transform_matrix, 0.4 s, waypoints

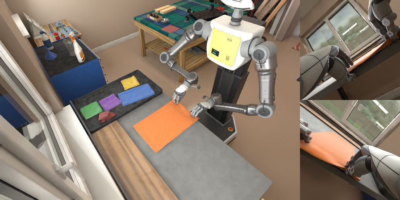R 443 -85 23, 37 1 -93, 93 1 37, 0, tips 17 41 136, 27 57 136, 7 57 136, -11 52 131. L 429 88 7, 78 1 -62, -62 -1 -78, 28, tips 15 -28 134, 25 -73 135, 7 -72 135, -11 -72 132. Base. Camera 1135 614 1061, -37 -59 -72, -81 59 -7
right matrix: -0.013 0.929 0.369 0.443 1.000 0.010 0.010 -0.085 0.005 0.369 -0.929 0.023; gripper: 0.000; thumb: 0.017 0.041 0.136; index: 0.027 0.057 0.136; middle: 0.007 0.057 0.136; ring: -0.011 0.052 0.131
left matrix: 0.012 -0.623 0.782 0.429 -1.000 -0.007 0.009 0.088 0.000 -0.782 -0.623 0.007; gripper: 0.028; thumb: 0.015 -0.028 0.134; index: 0.025 -0.073 0.135; middle: 0.007 -0.072 0.135; ring: -0.011 -0.072 0.132
base: 0.000 0.000 0.000

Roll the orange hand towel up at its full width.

right matrix: -0.013 0.929 0.369 0.443 1.000 0.010 0.010 -0.085 0.006 0.369 -0.929 0.023; thumb: 0.019 0.059 0.130; index: 0.023 0.047 0.133; middle: 0.006 0.053 0.134
left matrix: 0.012 -0.664 0.747 0.428 -1.000 -0.008 0.009 0.089 0.000 -0.747 -0.664 0.016; gripper: 0.015; thumb: 0.016 -0.034 0.134; index: 0.025 -0.065 0.135; middle: 0.007 -0.063 0.136; ring: -0.011 -0.063 0.132
